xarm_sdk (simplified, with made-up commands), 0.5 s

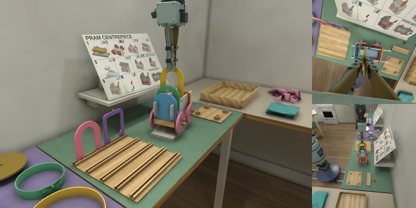R 787 -18 314, -2 -1 -100, 17 -99 1, 5. Base. Camera 302 731 462, 57 -75 -34, -80 -61 0
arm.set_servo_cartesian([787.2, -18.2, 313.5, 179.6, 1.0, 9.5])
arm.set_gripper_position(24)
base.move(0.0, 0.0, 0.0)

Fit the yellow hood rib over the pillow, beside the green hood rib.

arm.set_servo_cartesian([788.1, -18.4, 303.5, 179.5, 0.3, 9.6])
arm.set_gripper_position(0)
